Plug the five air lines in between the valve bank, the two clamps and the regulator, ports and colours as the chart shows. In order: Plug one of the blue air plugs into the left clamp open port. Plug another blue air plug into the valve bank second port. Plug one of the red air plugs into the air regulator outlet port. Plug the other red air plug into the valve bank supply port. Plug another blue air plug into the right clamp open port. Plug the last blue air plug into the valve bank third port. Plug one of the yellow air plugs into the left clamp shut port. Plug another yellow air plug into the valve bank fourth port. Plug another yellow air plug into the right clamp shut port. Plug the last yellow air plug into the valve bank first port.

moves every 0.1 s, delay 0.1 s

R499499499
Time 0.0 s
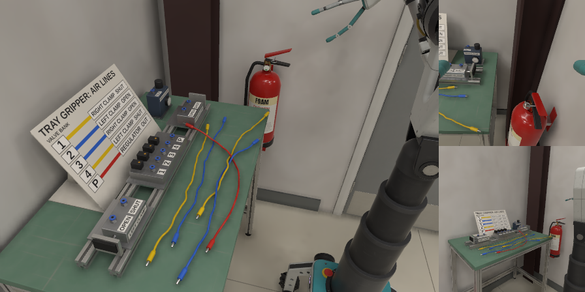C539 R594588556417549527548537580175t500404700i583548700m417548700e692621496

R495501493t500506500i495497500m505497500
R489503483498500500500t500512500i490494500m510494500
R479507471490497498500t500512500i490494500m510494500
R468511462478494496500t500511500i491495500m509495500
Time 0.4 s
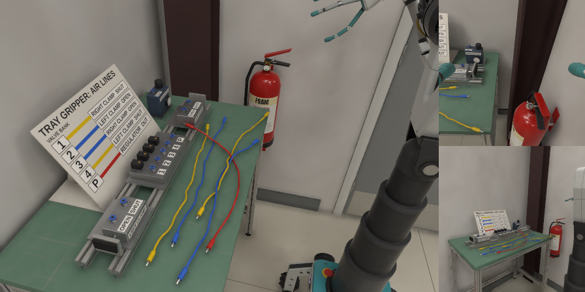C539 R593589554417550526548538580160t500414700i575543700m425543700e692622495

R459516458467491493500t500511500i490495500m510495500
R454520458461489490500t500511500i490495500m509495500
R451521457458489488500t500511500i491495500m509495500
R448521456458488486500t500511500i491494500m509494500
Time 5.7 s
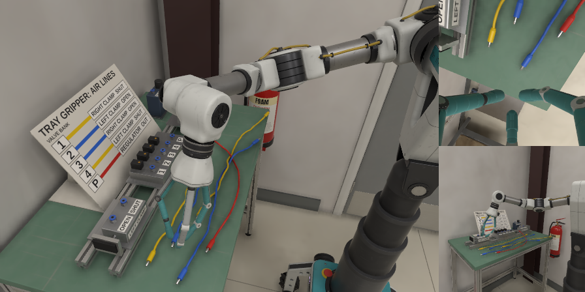C539 R481646355480594472590507457023t500482700i515509700m485509700e546592448

R501528499e497525502
R501526499e496524502
R501526500e496525502
R501526500e496524502
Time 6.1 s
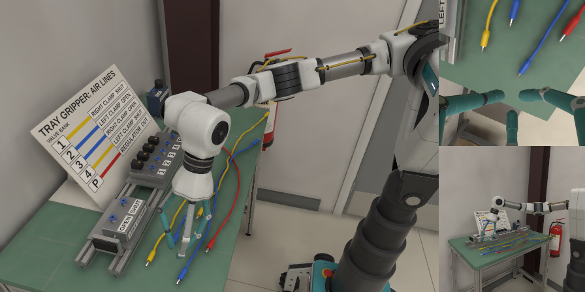C539 R481656355480594472590507457023t500482700i515509700m485509700e544602449

R501524500e496523502
R501523499e495522502
R501523499e494523503
R501524500e493523504
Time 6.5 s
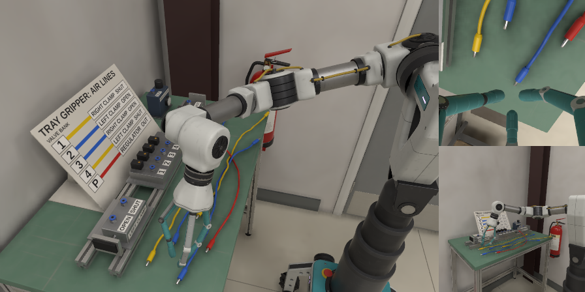C539 R481664355480594472590507457023t500482700i515509700m485509700e543609450

R501521500e493522504
R501515500e493515504
Re495507502
hold
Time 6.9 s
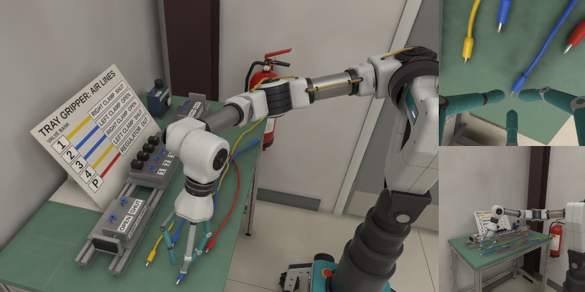C539 R481671355480594472590507457023t500482700i515509700m485509700e541614452

hold
hold
hold
R502504499502500499500
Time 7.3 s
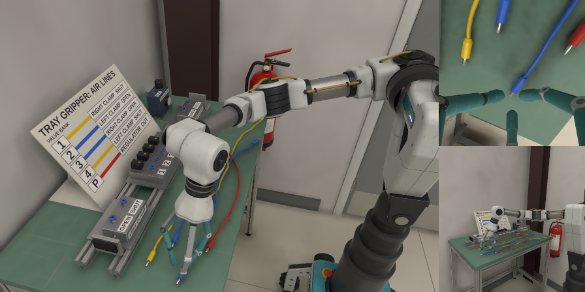C539 R481671355480594472590507457023t500482700i515509700m485509700e541615452

R503507499503500498500
R503512498504500498500
R503517499504500498500
R502521499
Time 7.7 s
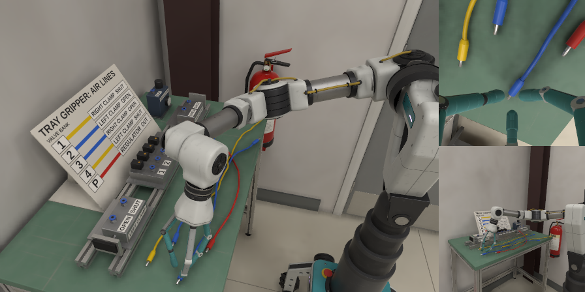C539 R482673355481595475590507458023t500482700i515509700m485509700e541615450

R502523499502500499500
R501521499
R501517499
R501512500
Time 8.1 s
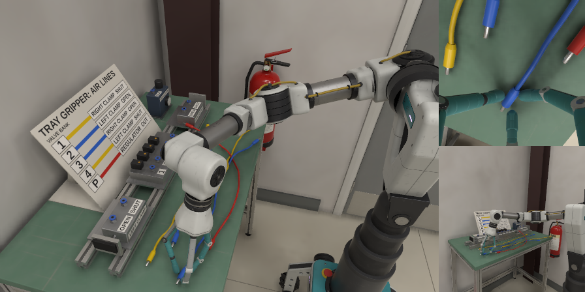C539 R482680355482596477590506458021t500482700i513508698m485509700e541617448

Ri506503503
Ri508504504
Ri510505505
Ri511506506
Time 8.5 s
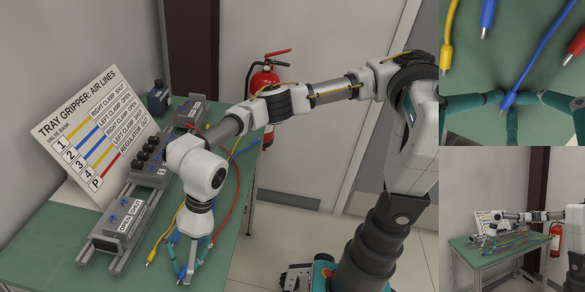C539 R483681355482596477590507458019t500482700i510506696m485509700e541618448

Ri512506506
Rt500505500i504502504m504497500
Ri503501504
Rt500501500i502501504m504497500
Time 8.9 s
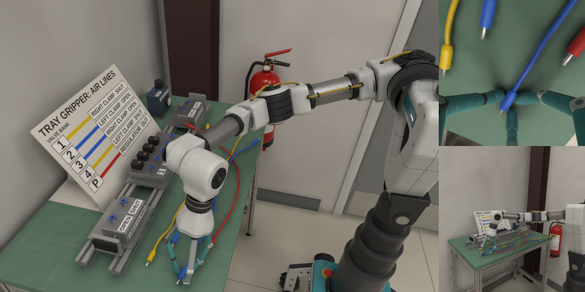C539 R483681355482596477590507458017t500483700i509506696m487508700e541618448

Ri507503503m505497500
Rt500508498i499498500m508496497
Rt500520493i485490494m521488490
Rt500530488i472482486m532480481
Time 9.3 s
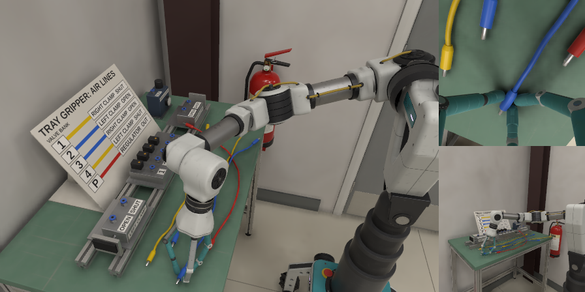C539 R482681356482596477590507458011t500484699i507506696m493506699e541618448

Rt500532486i471480483m530479481
Rm529479483
Rt500530488m528479483
hold
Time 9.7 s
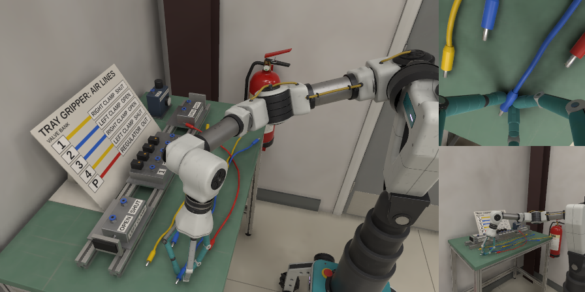C539 R482681356481596477590508458005t500486698i504505696m496505697e541618448

hold
R502495498501497501500
R502480498503493505500
R501457498505485513500i473479483m527479483
R500436498508478521500t500523492i481483489m519483489
R499425498511473526500t500521493i484484491m516484491
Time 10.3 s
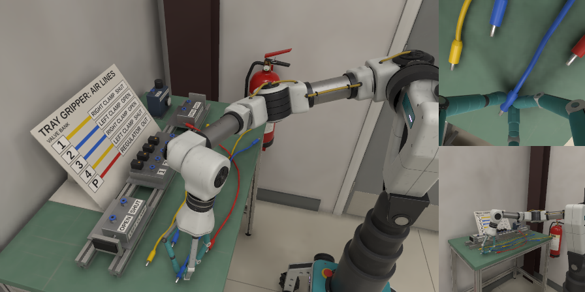C539 R482677355478595478592513464005t500486698i504505696m496505697e541615449

R497423495513470528500
R494427493515469529500
R491434491516469529500
R488444489517468528500
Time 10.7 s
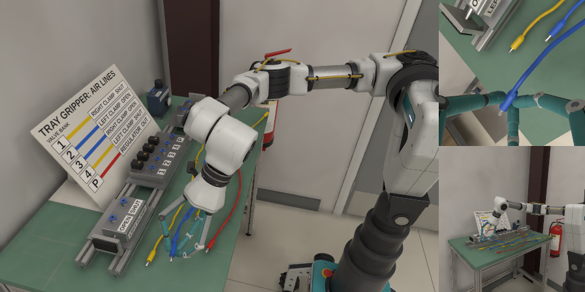C539 R479652354456588480590544498006t500485698i504505696m496505697e539599453

R485454487519468527500
R483465485520468526500
R481475482521468525500
R480484480522467524500
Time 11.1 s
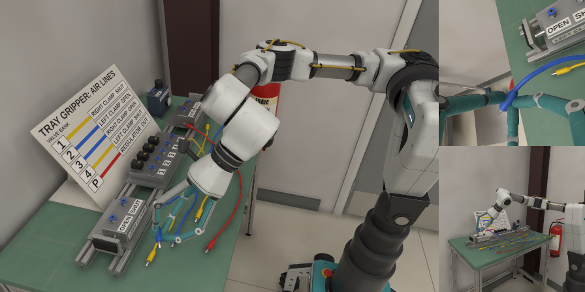C539 R472634350437574477561566543006t500485698i503505696m495504697e539585453

R479492479522467523500t500523492i485483491m516485491
R479499479522466523500
R479504478521466523500
R481508478520466524500
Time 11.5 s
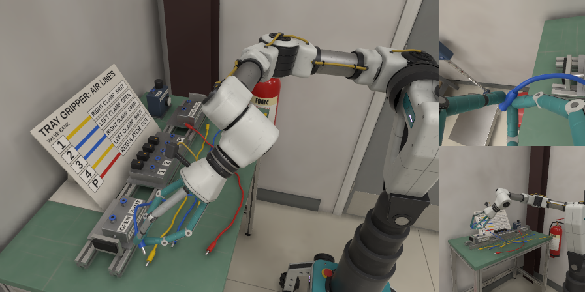C539 R465631343429563468521562575006t500485699i503505696m495504697e540583452

R483510477519466525500
R486510478518467526500t500525490i484482489m518484490
R489508479516468528500t500523491i486482490m516485491
R493504480514469531500i487482491
